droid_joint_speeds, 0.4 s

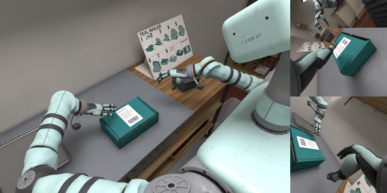R joints 9 53 -9 135 60 -61 33, 429 -204 1025, 38 23 -90, 77 47 44, 60, tips 12 3 104, 18 75 105, 3 75 105. L joints 64 46 -58 77 129 -74 -48, 526 114 960, 9 -8 -99, 13 99 -7, 24, tips 47 -87 62, 23 -119 84, 4 -128 86. Torso joints 305. Base. Camera 23 332 1575, 52 -51 -68, -70 -71 0

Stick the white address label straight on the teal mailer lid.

[0.00, 0.00, 0.00, 0.00, 0.00, 0.00, 0.00, 0.26, 0.000, 0.000, 0.000, 0.000, 0.000, 0.000, 0.000, 0.000, 0.000, -0.05, 0.32, 0.08, 0.27, 0.17, -0.05, 0.19, 0.70, 0.000, 0.000, 0.000, 0.000, 0.000, 0.000, 0.000, 0.000, 0.000, 0.000, 0.000, 0.000, 0.000]
